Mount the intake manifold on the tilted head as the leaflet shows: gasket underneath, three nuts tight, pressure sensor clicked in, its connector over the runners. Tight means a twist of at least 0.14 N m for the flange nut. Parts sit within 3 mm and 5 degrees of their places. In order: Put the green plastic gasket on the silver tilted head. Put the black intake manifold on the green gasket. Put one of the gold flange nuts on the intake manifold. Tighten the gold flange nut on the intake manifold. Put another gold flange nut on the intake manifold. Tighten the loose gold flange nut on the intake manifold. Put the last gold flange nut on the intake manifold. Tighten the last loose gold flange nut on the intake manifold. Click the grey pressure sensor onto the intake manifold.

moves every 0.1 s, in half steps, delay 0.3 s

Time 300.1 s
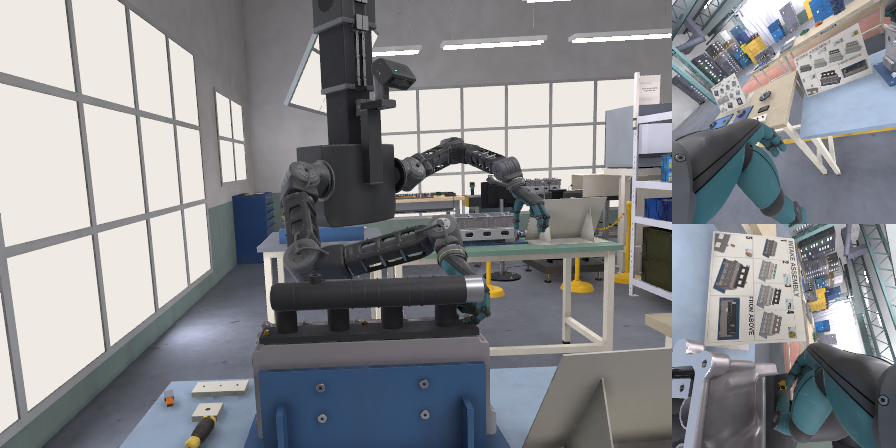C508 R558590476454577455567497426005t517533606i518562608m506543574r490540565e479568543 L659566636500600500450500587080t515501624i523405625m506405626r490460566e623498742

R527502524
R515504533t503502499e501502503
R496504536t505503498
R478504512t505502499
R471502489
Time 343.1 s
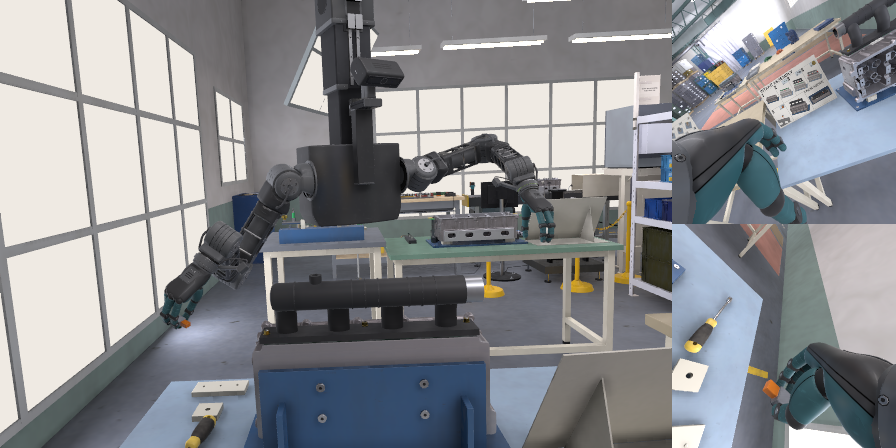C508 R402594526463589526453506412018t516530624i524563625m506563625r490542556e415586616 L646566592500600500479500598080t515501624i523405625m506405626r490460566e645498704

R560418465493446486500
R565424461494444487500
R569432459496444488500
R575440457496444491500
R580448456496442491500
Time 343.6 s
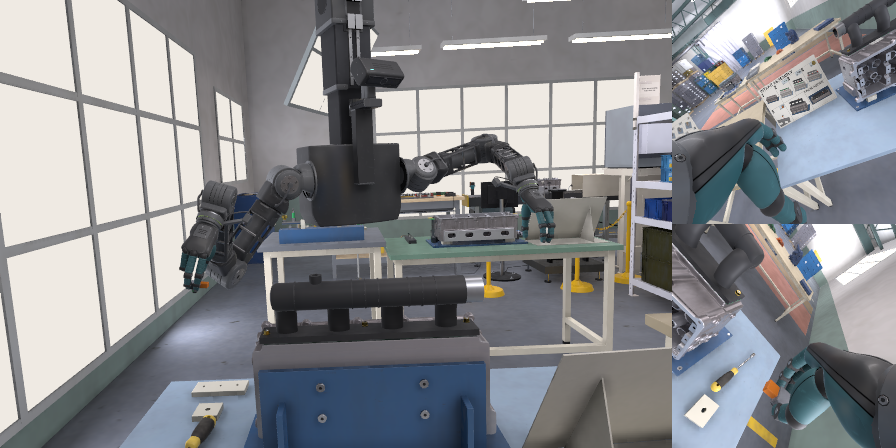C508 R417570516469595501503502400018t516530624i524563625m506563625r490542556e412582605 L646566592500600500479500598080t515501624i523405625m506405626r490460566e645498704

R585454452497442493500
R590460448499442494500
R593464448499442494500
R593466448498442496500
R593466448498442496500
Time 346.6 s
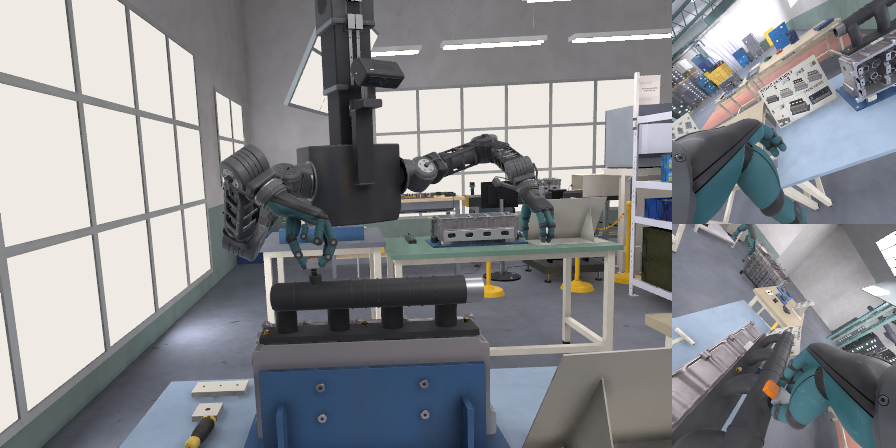C508 R487553468509597476600491499018t516530624i523563625m506563625r490543555e439551550 L646566592500600500479500598080t515501624i523405625m506405626r490460566e645498704

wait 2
R500506500
R500510500
R499514502
R499516502
R497516501
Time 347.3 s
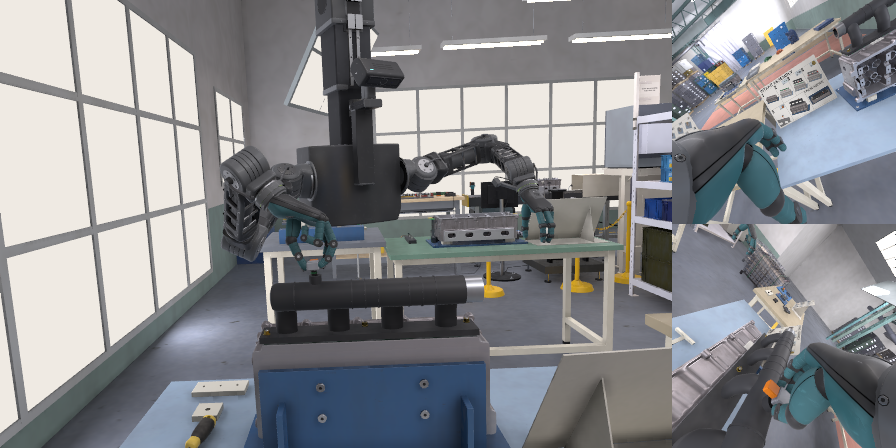C508 R487553468509597476600491499018t516530624i523563625m506563625r490543555e439551550 L646566592500600500479500598080t515501624i523405625m506405626r490460566e645498704

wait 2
R497512501
R497510501
R500506500
R500504500
R500502500
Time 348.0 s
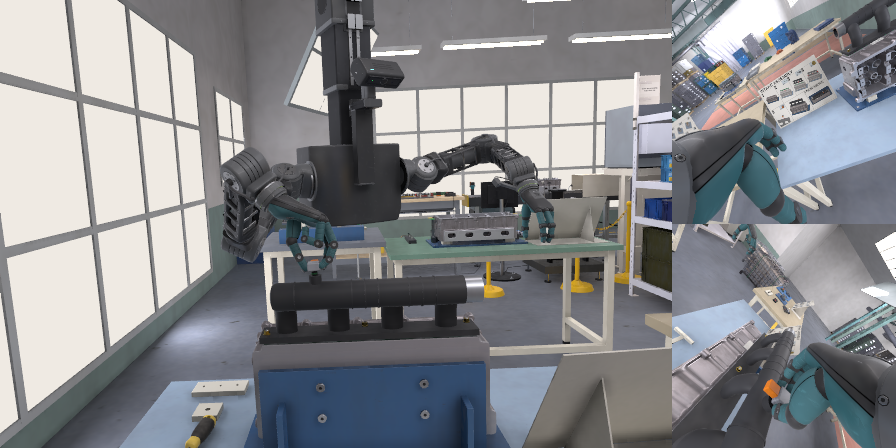C508 R488554467509596475600490499018t515530624i523563625m506563625r490543555e439552551 L646566592500600500479500598080t515501624i523405625m506405626r490460566e645498704

R498500499
R501500498
R502500497
R501502498
R501502498t501528489
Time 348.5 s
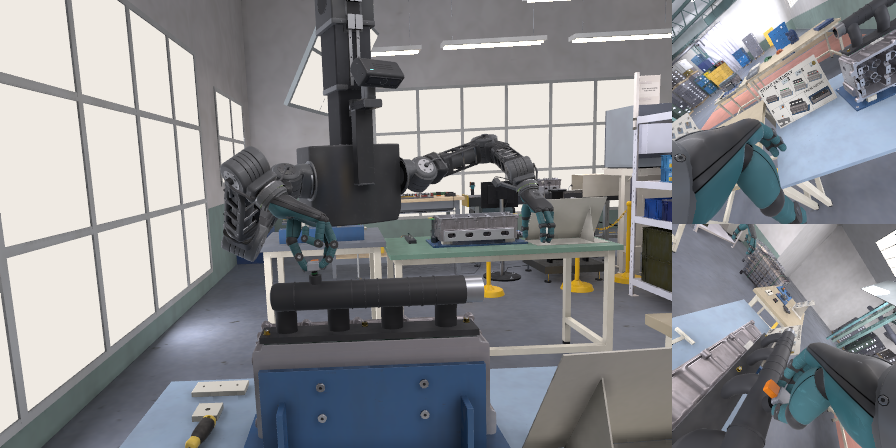C508 R488554467509597476600491499018t516530624i523563625m506563625r490543555e439551550 L646566592500600500479500598080t515501624i523405625m506405626r490460566e645498704

R500504500
R500506500
hold
hold
hold
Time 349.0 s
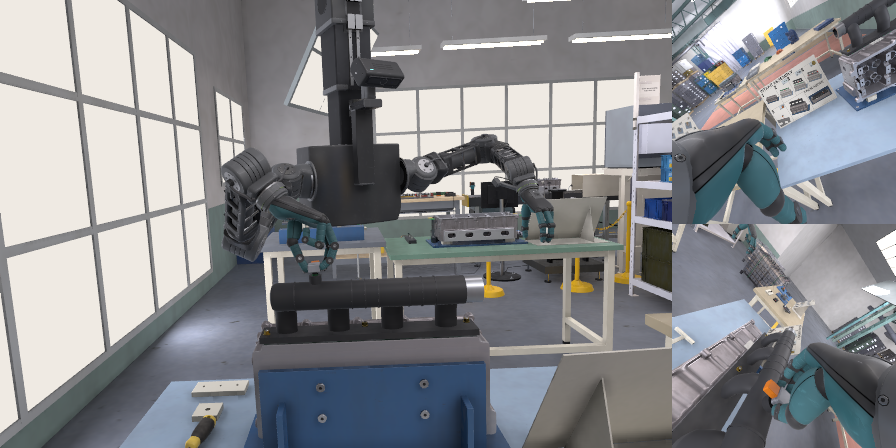C508 R488554467509597476600491499018t515530624i523563625m506563625r490543555e439551550 L646566592500600500479500598080t515501624i523405625m506405626r490460566e645498704

R501504498
R500508500
R500512500
R498510499
R498510499
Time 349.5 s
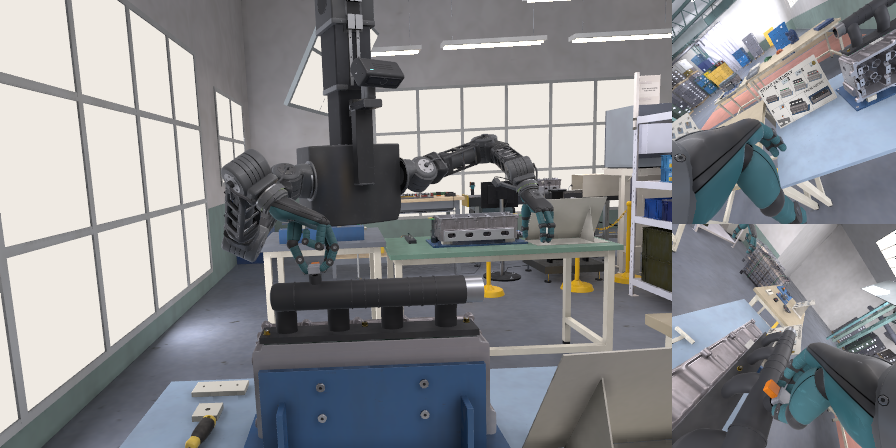C508 R488555467509597476600491499018t515530624i523563625m506563625r490543555e439552551 L646566592500600500479500598080t515501624i523405625m506405626r490460566e645498704

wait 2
R500506500
hold
R500510500
R498516499
R498522499
R500526500
hold
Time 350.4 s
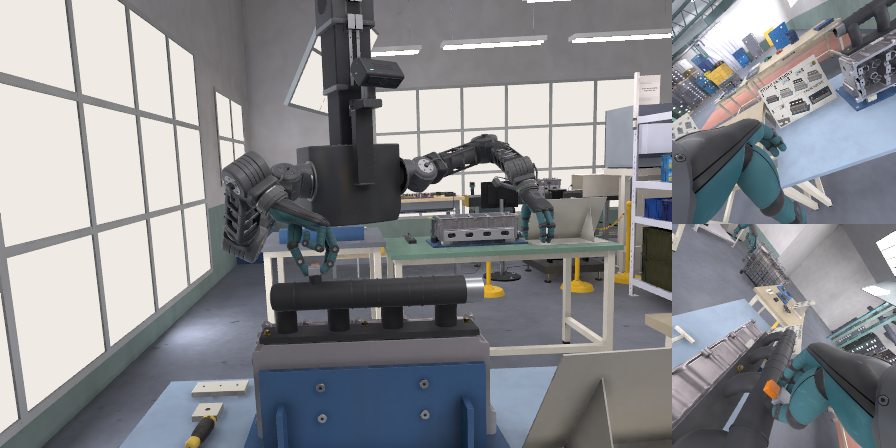C508 R488556467509597476600491499018t515530624i523563625m506563625r490543555e439552551 L646566592500600500479500598080t515501624i523405625m506405626r490460566e645498704

Rt503528489i499486496
hold
hold
R498516499
R500508500
R500502500
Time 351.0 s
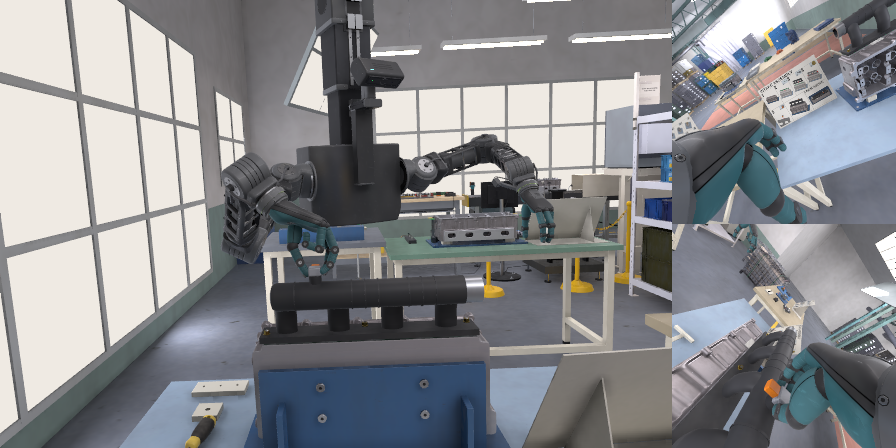C508 R488556467509596475600490499018t515531624i524563625m506564625r490543555e439553551 L646566592500600500479500598080t515501624i523405625m506405626r490460566e645498704

R500496500
R501494498
hold
hold
R500498500
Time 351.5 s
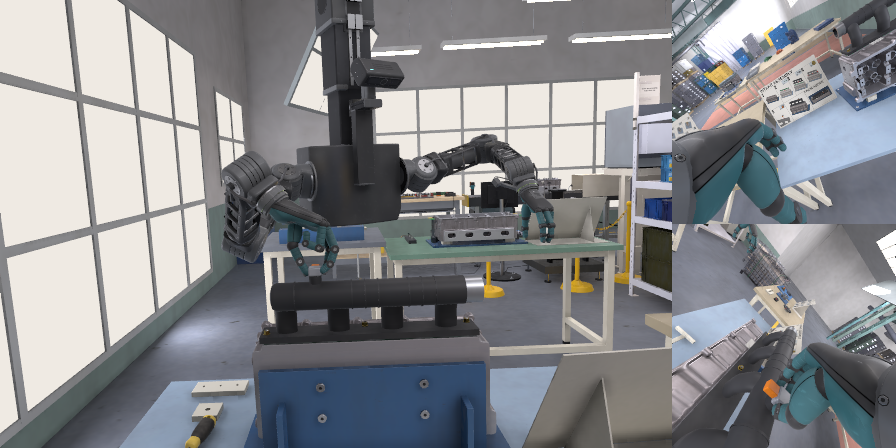C508 R488556467509597476600491499018t515531624i524564625m506564625r490543555e439552551 L646566592500600500479500598080t515501624i523405625m506405626r490460566e645498704

R500500500t502522492i498489496m500489495
Rt501508498i499496499m500496499
Rt500499500i500501500m500501500
Rt500497500i500503500m499503500
Rt500495500i500505500m500505500
Rt500489500i500512500m500512500r500498504
Ri500510500m500509500r500497506
Rt500494500i500506499r500498508
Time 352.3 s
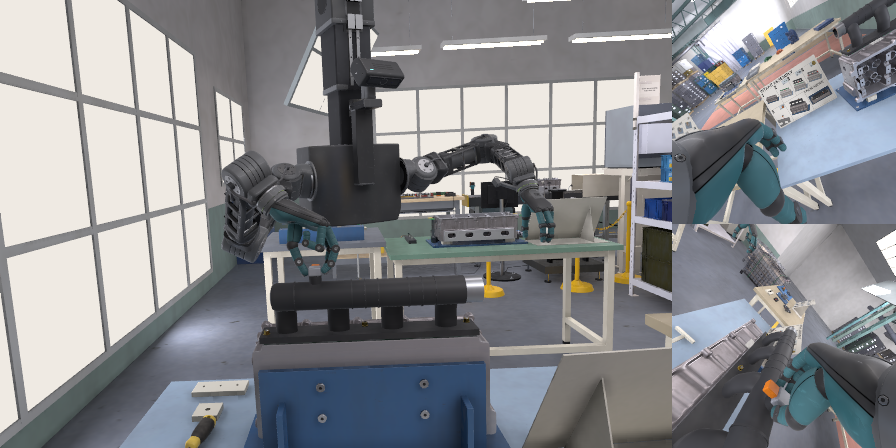C508 R488556467509597476600491499023t516528624i524566626m506566626r490543555e439552551 L646566592500600500479500598080t515501624i523405625m506405626r490460566e645498704

hold
Ri500499500r500500504
Rr500500503
hold
hold
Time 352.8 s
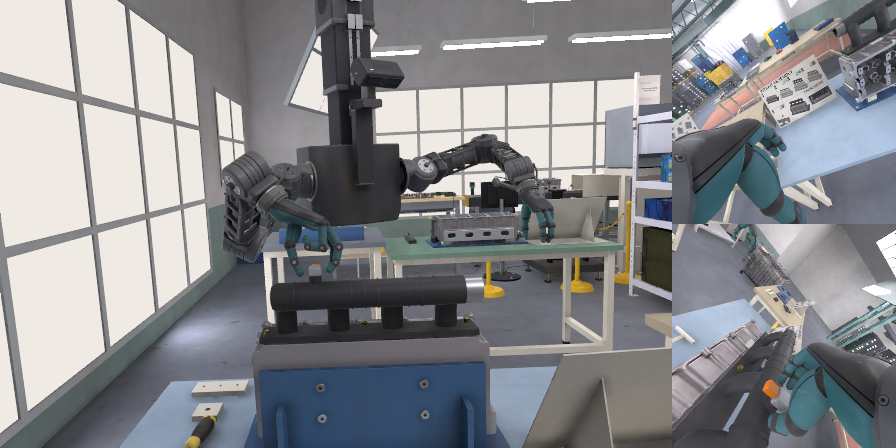C508 R488556467509597476600491499043t515518624i524576625m506576626r490541564e439552551 L646566592500600500479500598080t515501624i523405625m506405626r490460566e645498704

R497482505
R497462512
R496454528
R498458548
R501462572
R503462588
